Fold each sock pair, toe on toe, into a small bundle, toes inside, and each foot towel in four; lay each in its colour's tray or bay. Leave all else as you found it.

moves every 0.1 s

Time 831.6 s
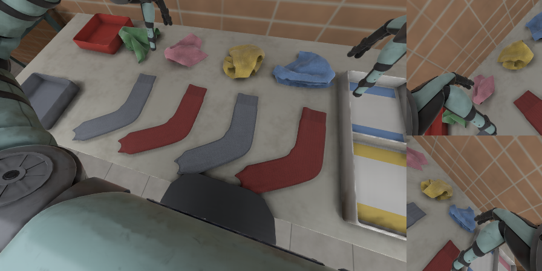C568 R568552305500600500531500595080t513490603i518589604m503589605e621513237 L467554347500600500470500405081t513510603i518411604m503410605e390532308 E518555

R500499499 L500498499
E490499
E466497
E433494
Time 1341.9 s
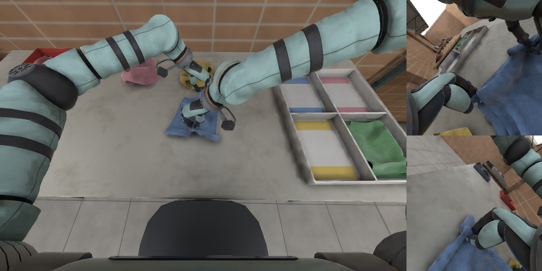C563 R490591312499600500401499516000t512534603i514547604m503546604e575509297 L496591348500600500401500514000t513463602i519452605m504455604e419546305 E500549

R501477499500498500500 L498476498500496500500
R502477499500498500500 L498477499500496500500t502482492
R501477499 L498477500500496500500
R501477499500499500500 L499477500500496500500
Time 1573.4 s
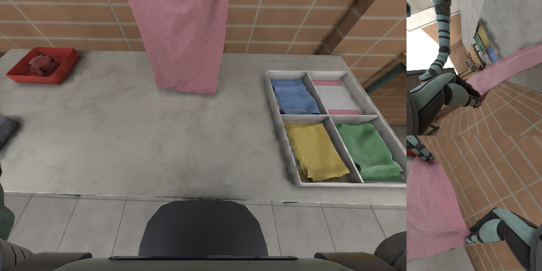C562 R512517367508599512470491595000t512532606i517543606m505542607e570502296 L456521368547540579414500551000t509462605i518460605m501459606e391540291 E500549

R501509491 L501509490497498501500
R501511485 L501510484496497500500
R501510482 L501510481495497500500
R500509481 L502510480495497500500
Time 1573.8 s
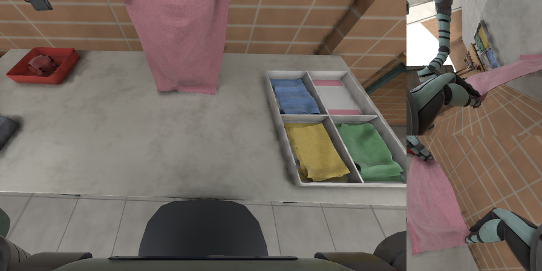C562 R512523361508599512470491595000t512532606i517543606m505542607e575503295 L456527361543546578412503547000t509462605i518460605m501459606e386542287 E500549

R500511481 L501511481495497500500
R500513481 L500512482495496500500
R501514481 L500513481494497500500
R502515480 L500514479494498500500e488499485
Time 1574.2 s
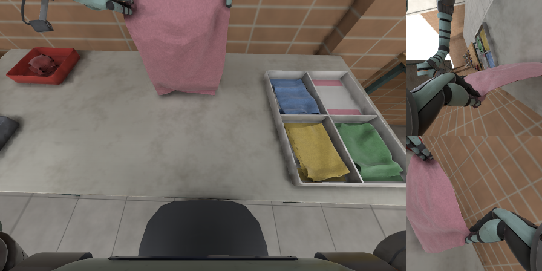C562 R511528354508599512470491595000t512532606i517543606m505542607e580504293 L455532354539551577409506542000t509462605i518460605m501459606e380543280 E500549

R501515478 L501514478495497500500
R501514477 L501513478495497500500
R501515478 L500513480495498500500
R502515480e508500496 L501514481495498499500
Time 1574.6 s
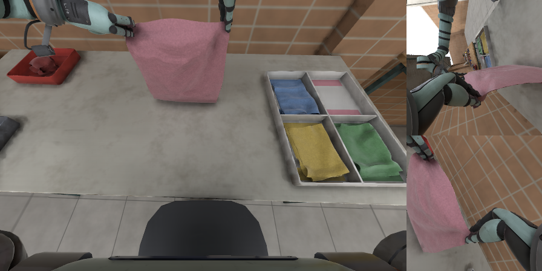C562 R511537344507599512470490595000t512532606i517543606m505542607e585505292 L455540344535557574407510536000t509462605i518460605m501459606e374543272 E500549

R502515480 L502515480494497499500
R502515480 L502514480495497500500
R501515479 L502514480495497500500
R501515480 L502514480495497500500
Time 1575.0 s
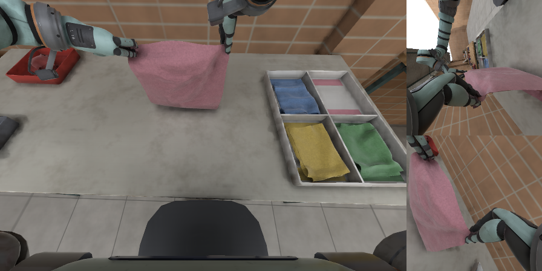C562 R512543336507599512470491595000t512532606i517543606m505542607e588504290 L455547336533562572406513531000t509462605i518460605m501459606e370541265 E500549

R501513482 L501513482495498500500
R501512483 L501511484496499501500
R501511483 L501511484497499501500
R501511484 L501511484497499501500
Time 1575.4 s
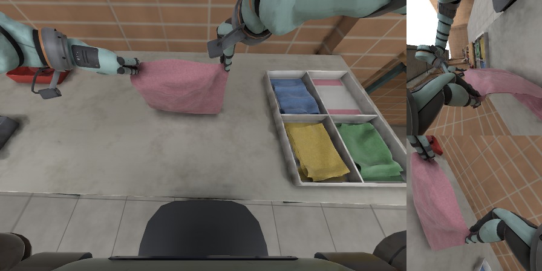C562 R512549329507599512470491595000t512532606i517543606m505542607e590505289 L455553329530566569405514528000t509462605i518460605m501459606e368539259 E500549

R501511485 L501511484497499501500
R500511485 L501510483497499501500
R500512484 L501510483497500501500e498492491
R501512484 L501510484497500501500
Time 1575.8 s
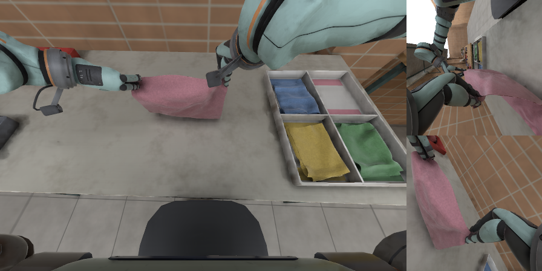C562 R511556321507599512470491595000t512532606i517543606m505542607e590505290 L455559321528570566404514526000t509462605i518460605m501459606e366536254 E500549

R501512484 L500510485497499501500
R501511484 L500510485497499501500
R501511484 L500509485497499501500
R502510486 L501508487497499501500
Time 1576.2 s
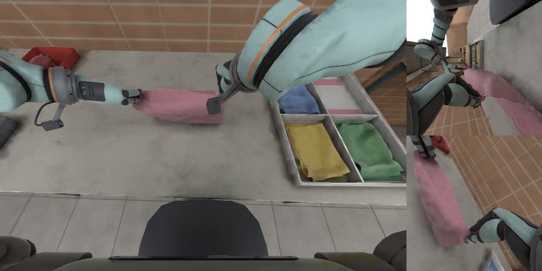C562 R511561315507599512470491595000t512532606i517543606m505542607e589505290 L455563316526573564404514524000t509462605i518460605m501459606e365532249 E500549

R502506492 L501505492
R501501497 L500501496499500500500
hold
hold
hold
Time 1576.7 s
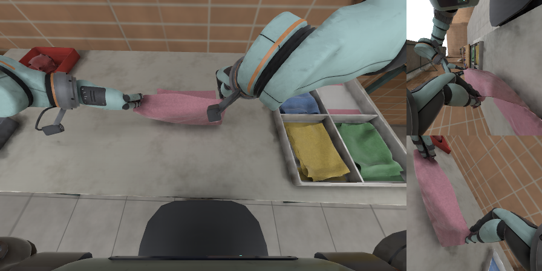C562 R512563314508599512470491595000t512532606i517543606m505542607e589506290 L455565314526574562404514523000t509462605i518460605m501459606e365531248 E500549

hold
hold
R501499500
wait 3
R501502502500499501500 L500502502498498499500
